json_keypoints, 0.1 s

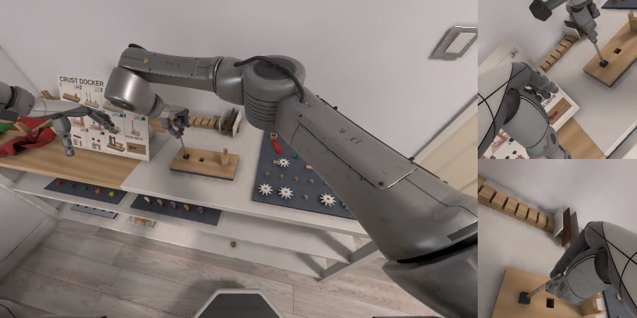R 630 219 150, 2 -2 -100, 87 -50 3, 0, tips 17 41 134, 18 59 135, 7 49 68, -11 46 60. L 525 435 204, 0 0 -100, -89 45 0, 104, tips 9 10 133, 25 -112 135, 6 -113 135, -11 -113 131. Base. Head 0 46. Camera 136 4 529, 70 0 -72, 0 -100 0
{"right": {"points": [627.6, 221.7, 270.4, 621.7, 223.8, 150.1, 639.0, 213.8, 150.8], "thumb": [16.9, 40.6, 134.0], "index": [17.5, 59.0, 135.3], "middle": [6.9, 48.6, 67.9], "ring": [-11.0, 46.3, 59.9]}, "left": {"points": [525.4, 435.7, 323.7, 469.9, 463.5, 203.8, 580.1, 407.4, 203.5], "thumb": [8.8, 9.9, 133.1], "index": [24.9, -112.5, 134.8], "middle": [6.5, -112.6, 135.3], "ring": [-11.4, -113.2, 131.3]}, "base": [0.0, 0.0, 0.000], "head": [0.002, 0.797]}

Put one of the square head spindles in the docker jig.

{"right": {"points": [627.9, 221.8, 268.5, 622.2, 224.1, 148.2, 639.5, 214.1, 148.9], "thumb": [17.4, 57.7, 128.0], "index": [20.3, 42.4, 128.4], "middle": [6.9, 48.1, 68.1], "ring": [-11.0, 46.2, 60.2]}, "left": {"points": [525.3, 435.9, 323.5, 469.8, 463.7, 203.6, 580.1, 407.6, 203.4]}, "base": [0.1, 0.2, 0.000], "head": [0.003, 0.797]}
